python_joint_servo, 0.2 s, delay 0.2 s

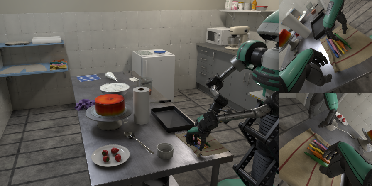R joints 43 23 -68 98 13 -78 65, 474 -5 881, 0 -1 -100, 100 3 0, 27, tips 15 26 125, 21 68 125, 4 68 125, -13 68 122, -27 70 109. L joints 63 13 -48 34 83 -77 -83, 589 110 906, 0 1 -100, 0 100 1, 36, tips 15 -21 124, 21 -72 125, 4 -73 125, -13 -73 122, -28 -75 109. Torso joints 354. Base. Camera 1228 1047 1594, -31 -89 -34, -94 33 -1
right.servo_j([0.744, 0.398, -1.186, 1.713, 0.219, -1.362, 1.131])
right.gripper.move(0.027)
right.move_thumb(0.015, 0.026, 0.125)
right.move_index(0.021, 0.068, 0.125)
right.move_middle(0.004, 0.068, 0.125)
right.move_ring(-0.013, 0.068, 0.122)
right.move_little(-0.027, 0.070, 0.109)
left.servo_j([1.099, 0.226, -0.836, 0.599, 1.450, -1.351, -1.447])
left.gripper.move(0.036)
left.move_thumb(0.015, -0.021, 0.124)
left.move_index(0.021, -0.072, 0.125)
left.move_middle(0.004, -0.073, 0.125)
left.move_ring(-0.013, -0.073, 0.122)
left.move_little(-0.028, -0.075, 0.109)
torso.move(0.354)
base.move(0.000, 0.000, 0.000)

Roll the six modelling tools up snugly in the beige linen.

right.servo_j([0.716, 0.403, -1.196, 1.718, 0.192, -1.348, 1.156])
right.move_middle(0.004, 0.067, 0.125)
left.servo_j([1.099, 0.226, -0.836, 0.600, 1.450, -1.351, -1.447])
left.move_thumb(0.015, -0.022, 0.124)
